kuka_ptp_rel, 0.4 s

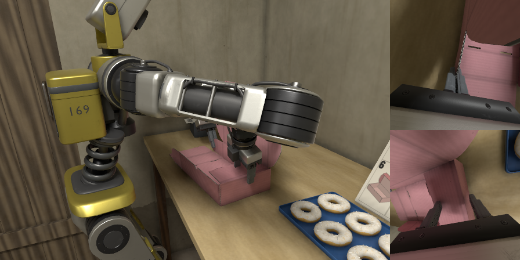R joints 83 65 -106 132 -117 55 -101, 351 -171 82, 23 29 -93, -6 -95 -31, 66. L joints 57 48 -73 90 92 -66 -61, 454 161 35, -3 -47 -88, -100 9 -1, 2. Torso joints 426. Base. Camera -119 -773 477, 43 84 -32, 88 -47 -5

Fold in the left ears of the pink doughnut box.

R: PTP_REL {A1 0.12, A2 -1.34, A3 -0.01, A4 -1.02, A5 1.37, A6 0.55, A7 -0.84}
R: GRIP(69.6)
L: PTP_REL {A1 -0.06, A2 0.10, A3 -0.05, A4 0.24, A5 -0.28, A6 0.30, A7 0.22}
L: GRIP(0.0)
